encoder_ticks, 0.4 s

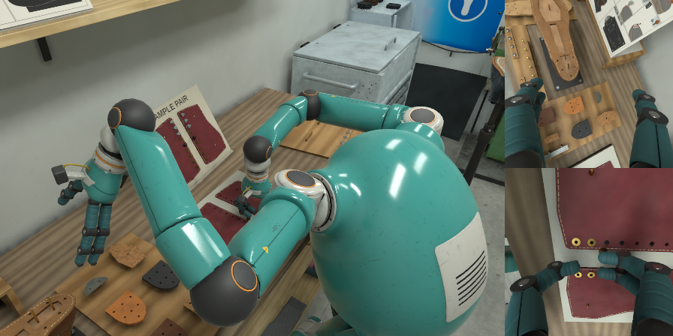R joints 118 8 -75 98 -91 90 -88, 287 170 857, 0 0 -100, 92 38 0, 23, tips 0 -20 130, 12 20 132, -12 19 131. L joints 117 146 -62 119 -94 104 -5, 244 625 1129, 20 54 -82, 98 -7 19, 126, tips 0 75 145, 12 -74 147, -12 -74 147. Torso joints 392. Base. Camera -338 676 1611, 64 -50 -58, -62 -79 0
3393,2141,1200,3163,1016,3072,1049,23,0,-20,130,12,20,132,-12,19,131,3379,3715,1342,3402,981,3234,1985,126,0,75,145,12,-74,147,-12,-74,147,392,0,0,2048

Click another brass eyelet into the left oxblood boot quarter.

3401,2143,1210,3163,1025,3079,1049,23,0,-21,130,12,19,130,-12,19,131,3379,3715,1342,3402,980,3234,1986,126,0,75,145,12,-74,147,-12,-74,147,392,0,0,2048
